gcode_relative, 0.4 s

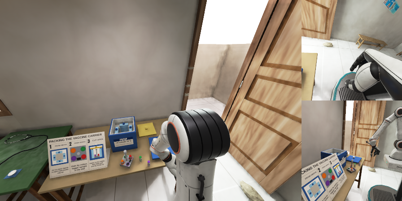R 333 -162 142, 10 -9 -99, -69 -73 0, 20, tips 21 37 177, 22 96 178, 9 62 105, -14 57 94, -30 55 85. Base. Camera 27 129 900, 84 -26 -47, -30 -96 0

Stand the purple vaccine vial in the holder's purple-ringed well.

G91 G1 X53.9 Y48.8 Z-6.5 A1.4 B2.0 C12.9 S20.1
